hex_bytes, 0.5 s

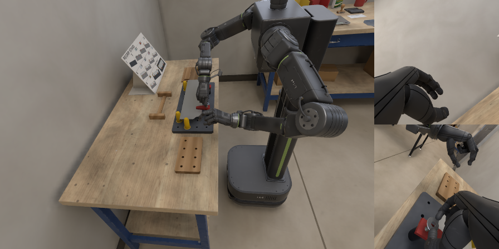R 28 652 845, 0 100 0, -20 0 -98, 10, tips 15 23 91, 15 53 92, 5 38 54, -9 35 48, -18 34 43. L 5 589 649, -86 50 10, 50 86 -6, 22, tips 13 -22 104, 20 -57 105, 5 -57 105, -8 -34 55, -18 -33 50. Base. Camera 1593, -8 68 73, 99 11 0

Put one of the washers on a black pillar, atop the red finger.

7E57F98377CE834819FFF8007F380D8008008008007F980C8007FF81180580180D800800800800800800BAE800800800800800800800800800800800800800800800800800800
